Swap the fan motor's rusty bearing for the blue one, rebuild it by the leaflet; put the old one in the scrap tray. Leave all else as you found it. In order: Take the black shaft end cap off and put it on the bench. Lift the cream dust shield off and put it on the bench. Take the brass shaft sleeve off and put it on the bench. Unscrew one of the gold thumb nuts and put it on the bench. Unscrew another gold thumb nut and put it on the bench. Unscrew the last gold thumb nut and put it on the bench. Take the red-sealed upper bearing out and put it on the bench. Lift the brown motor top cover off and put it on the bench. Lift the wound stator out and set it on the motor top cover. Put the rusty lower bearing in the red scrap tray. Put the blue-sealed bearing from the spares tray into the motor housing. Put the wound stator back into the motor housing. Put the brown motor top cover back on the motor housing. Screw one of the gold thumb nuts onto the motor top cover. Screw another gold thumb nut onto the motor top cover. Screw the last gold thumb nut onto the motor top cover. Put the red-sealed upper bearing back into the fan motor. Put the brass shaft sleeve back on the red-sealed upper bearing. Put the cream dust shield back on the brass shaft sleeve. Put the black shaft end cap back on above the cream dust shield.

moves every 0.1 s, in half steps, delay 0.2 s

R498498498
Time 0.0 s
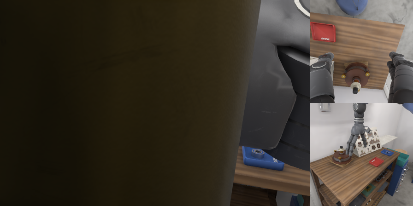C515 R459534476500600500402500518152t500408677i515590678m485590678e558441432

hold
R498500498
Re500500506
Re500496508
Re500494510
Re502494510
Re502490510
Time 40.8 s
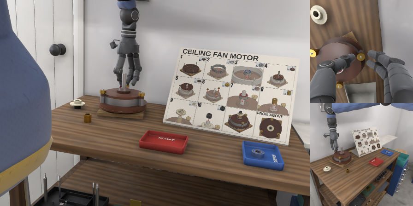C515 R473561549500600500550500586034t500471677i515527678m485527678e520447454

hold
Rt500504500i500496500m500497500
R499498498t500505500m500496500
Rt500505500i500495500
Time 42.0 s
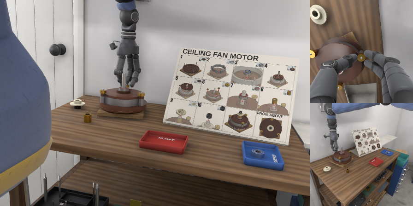C515 R473562549500600500550500586018t500477677i515516678m485518678e520446454

Ri500500499m500496500
Rt500499500i500501499m500496500
Rt500501500i500497499m500499500
Rt500506498i500493498m500497498
Rt500509498i500492498m500495498
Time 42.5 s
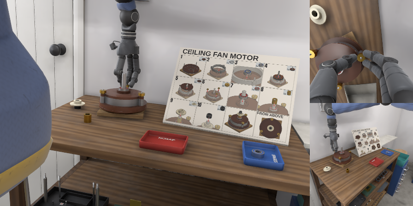C515 R473562549500600500550500586015t500476676i515514678m485514678e520446454

Rm500495498
Rt500507498m500495498
Ri500493498
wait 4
R498498497500458500500
R498498497500414500500
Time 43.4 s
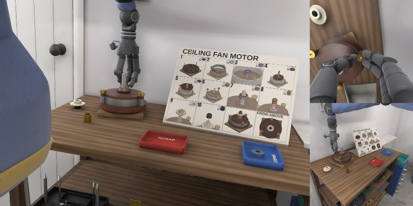C515 R473562549500600500550500586012t500478676i515512678m485513678e520446454

R496498498500400500500t500508497i500492497m500494498e476472503
R499498498500398500500t500509497i500491497
R499496498502396499500t500510496i500490496m500493497
R499498498502396499500e470466501
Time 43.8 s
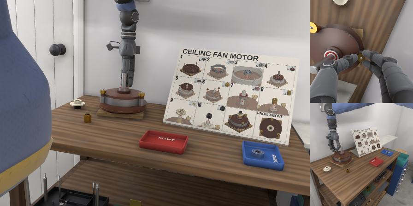C515 R473562549500600500481500598011t500479676i515512678m485513677e517439454

R499498498500394500500
R499498498500392500500
R499498498500392500500e463468501
R499498498500390500500
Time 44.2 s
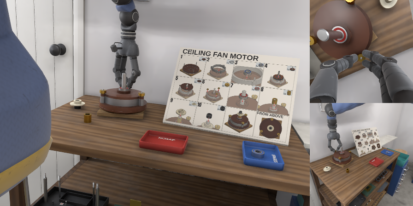C515 R473562549500600500416500554011t500479676i515511678m485513677e512431453

R498498501502388499500
R498498501502388499500e456470501
R500498500500394500500
R497498499500398500500e470488501
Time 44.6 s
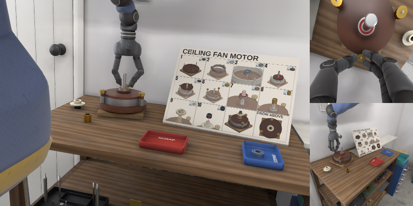C515 R474562549500600500404500472010t500479676i515512678m485513677e503422452

R497498499500404500500e489502502
R499498498500408500500e498508504
R497498499500408500500e500512504
R497498499500408500500t500509497i500489495m500494498e498510504
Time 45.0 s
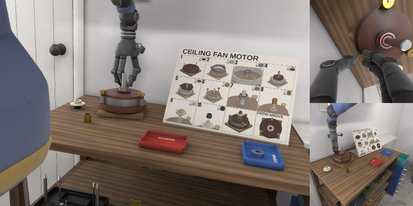C515 R474562549500600500449500414010t500479676i515512678m485513677e500419452

R497498499500406500500e498510504
R497498499500406500500e498510504
R497498499500406500500e498510504
R497498499500406500500e498510504
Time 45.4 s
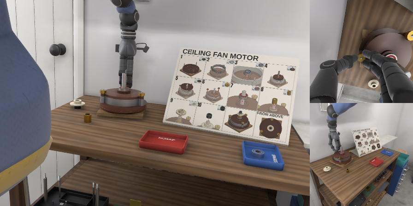C515 R474562549500600500518500402010t500479676i515511678m485513677e500419452

R497498499500406500500e499512505
R496498498500406500500e499512505
R496500498500406500500e498512504
R496500498500406500500e496512505
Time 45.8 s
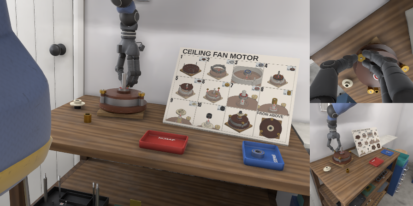C515 R474562549500600500578500437010t500479676i515511678m485513677e500419452

R496498498500406500500t500507498i500492497m500496499e496510505
R496498498500408500500t500502499i500497499m500499500e497512507
R496498498500408500500t500499500i500501500m500501500e499512505
R498500497500462500500t500498500i500502500m500502500
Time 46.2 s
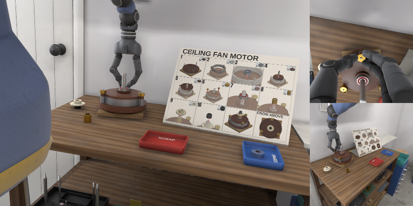C515 R473562549500600500600500496011t500479676i515511678m485513677e500419451

R498500497500546500500t500497500i500503500m500503500e524536509
R499498498500598500500t500496500i500504500m500504500
R499498498500612500500t500495500i500512499m500509500
R497498499500614500500t500498500i500512499m500509500
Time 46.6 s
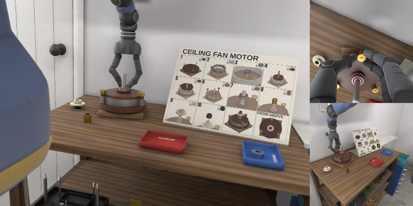C515 R473562549500600500599500487018t500476676i515516678m485517678e505423452

R497498499500610500500t500500501i500508500m500506501
R496498498499606498500i500502500
R499498498499608498500
R497496499500606500500i500499500
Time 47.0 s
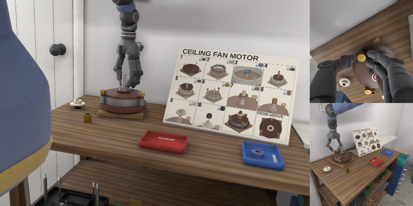C515 R473562549499600500564500423029t500473676i515526678m485525678e512430453

R499498498500604500500
R498498497499602498500e507542508
R496498498499602498500
R495498499500602500500
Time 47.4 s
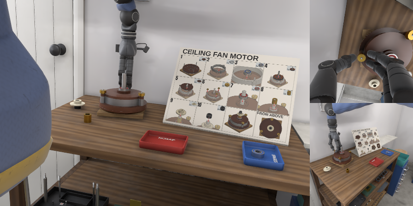C515 R474562549500600500479500402029t500474677i515525678m485525678e518442454

R497498499500602500500
R499498498500602500500e501536506
R498498497499600498500
R496496498499598498500
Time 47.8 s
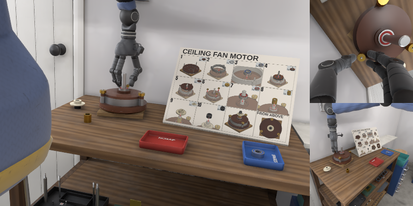C515 R474562549499600500421500438029t500474677i515525678m485525678e521448454

R497498499500598500500
R499500498500596500500
R499498498500596500500e498528504
R496498498500598500500
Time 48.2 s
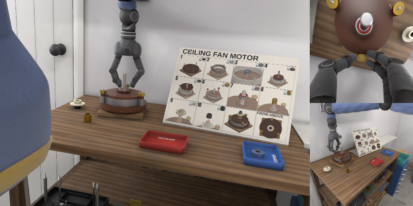C515 R474562549500600500402500518029t500474677i515525678m485525678e523456454

R496496498502598499500
R496498498499594498500
R497498499500594500500e491518505
R497498499500594500500t500506500i500496501m500494500e492502502
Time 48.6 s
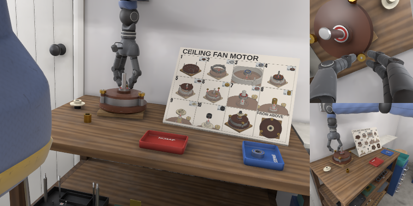C515 R474562549500600500440500580029t500474677i515525678m485525678e524462454

R498498497500594500500e489500504
R496496498500592500500t500506500i500495500m500494500e493508504
R497496499502592499500t500501500i500494500m500494500e493506504
R497498499500592500500i500494499m500494499e492502502
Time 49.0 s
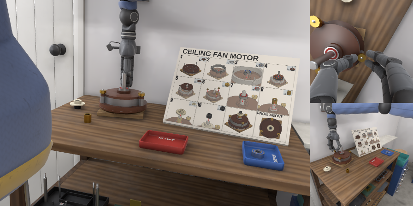C515 R474562549500600500499500600021t500478677i515522679m485520678e524461454

R496500498500564500500t500501499i500494500m500494500
R497496499502526499500i500494500m500494500
R497498499500506500500i500495500m500499500
Rt500503499i500499499m500498499
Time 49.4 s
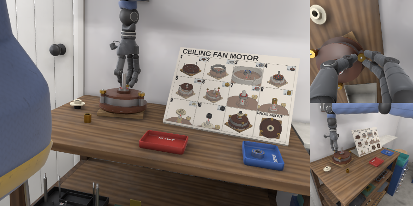C515 R473562549500600500553500585015t500477677i515515678m485514679e524462454

Rt500508497i500497498m500495497
Rt500511496i500495497m500493497
R496496498502470499500e490482503
R496496498502430499500t500509497
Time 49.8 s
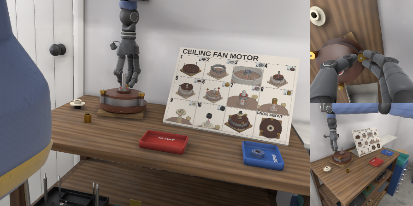C515 R473562549500600499553500585012t500479676i515514678m485513678e524462454

R497496499500408500500t500509497i500494498m500493497
R499496498500402500500t500510497m500492497e486478504
R497496499500402500500t500511496i500493498m500491497
R497496499500400500500t500512496
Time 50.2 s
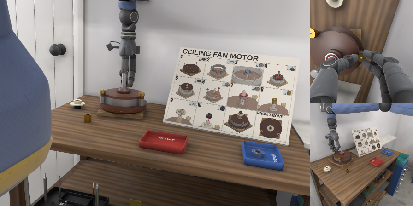C515 R473562549500600500493500600011t500479676i515513677m485513678e523455454

R497496499500402500500e483476503
R497496499500402500500m500491496
R499496498500400500500
R499496498500398500500e480472502
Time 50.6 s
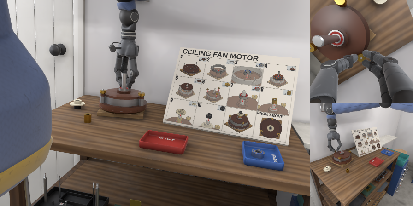C515 R474562549500600500426500567011t500479677i515513678m485512678e521449454

R497496499500398500500
R497496499500398500500
R497496499500398500500e475470501
R497496499500398500500
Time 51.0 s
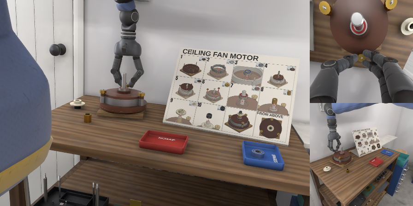C515 R474562549500600500400500505011t500479677i515513678m485512678e518443454

R496496498500394500500e471464499
R496498498501392502500
R497496499500394500500
R496498498502392499500
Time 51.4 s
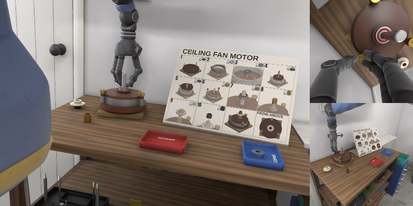C515 R474562549500600500434500425011t500479677i515513678m485513678e512432453

R496498498503390501500e465466500
R499496498500390500500
R499496498500396500500
R497496499500400500500
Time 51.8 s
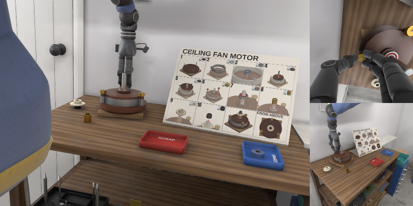C515 R473562549500600500512500401011t500480677i515513678m485513678e504423452

R499498498500404500500e475490501
R499496498500406500500e490504503
R499498498500408500500e499510503
R499498498500406500500e500512504
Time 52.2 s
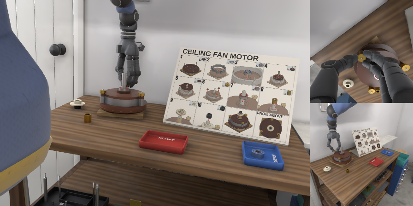C515 R473562549500600500576499436011t500480677i515514678m485513678e499419452

R499496498500406500500t500509496m500493497e499510505
R499498498500406500500t500503499i500498499m500497499e498510504
R499498498500408500500t500499500i500501500m500501500e498510504
R497496499500454500500t500498500i500502500m500502500e507520508
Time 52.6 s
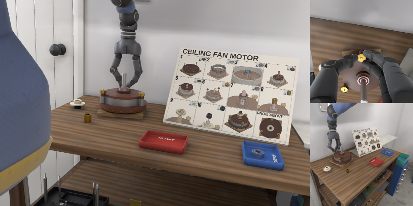C515 R473562549500600500600500502012t500479677i515513678m485513678e500419451

R497498499500538500500t500497500i500504500m500504500
R499498498500594500500t500497500i500504500m500504500
R499498498500612500500t500494500i500509500m500510500
R497498499500612500500t500496500m500508500
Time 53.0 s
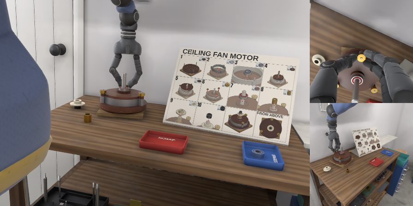C515 R473562549500600500600500500017t500476677i515516678m485516678e503421452

R496498498500608500500t500499500
R496498498499608498500t500502500
R496498498499608498500
R496498498500606500500
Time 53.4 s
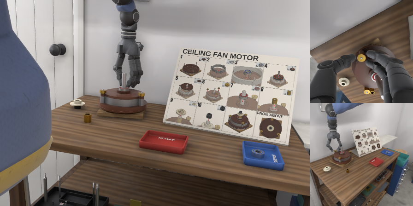C515 R473562549500600500558500418029t500473677i515524678m485524678e513432453

R499498498500604500500
R499498498499602498500e504540507
R497498499499602498500
R496498498500602500500
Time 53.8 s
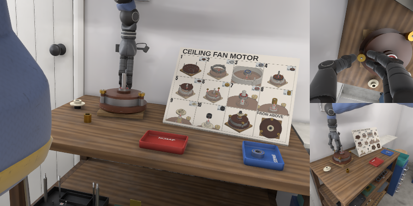C515 R474562549500600500481500402028t500474677i515524678m485525678e518441454

R499498498500604500500
R499498498500602500500
R496498498500600500500e498536508
R496498498499598498500
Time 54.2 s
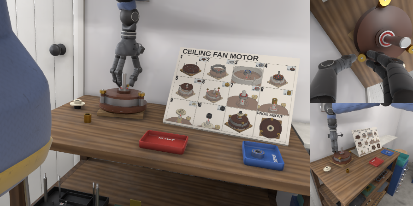C515 R474562549500600500423500436028t500474677i515524678m485525678e521448454

R497496499499598498500
R496500498500598500500
R498498497500596500500e499528503
R498498497500596500500
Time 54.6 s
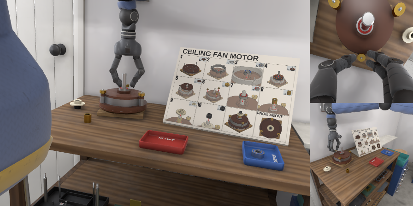C515 R474562549500600500401500517028t500474677i515524678m485525678e523456454

R497496499500598500500
R497498499500596500500
R497500499500594500500e491518505
R496498498500594500500t500506500i500495500m500495500e492502502
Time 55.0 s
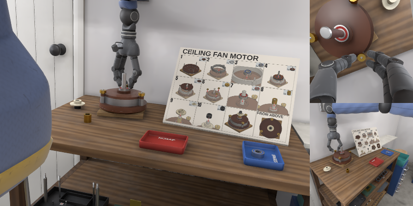C515 R474562549500600500432500573028t500474677i515524678m485525678e524460454

R496496498501592497500e490502503
R496496498500592500500t500506500m500495500e493508504
R497496499500594500500t500500499i500495500m500495500e495506503
R497500499500592500500t500500499i500495500m500495500e490504503
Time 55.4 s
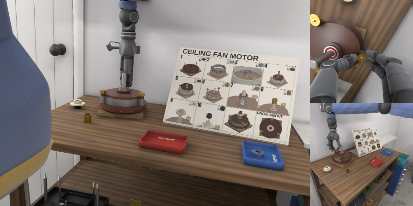C515 R473562549501600500497500600020t500478677i515521678m485521678e524462454

R495500499500568500500i500495500m500495500
R497496499500530500500i500495500m500495500
Ri500495500m500499500
R498496497502500499500i500495500
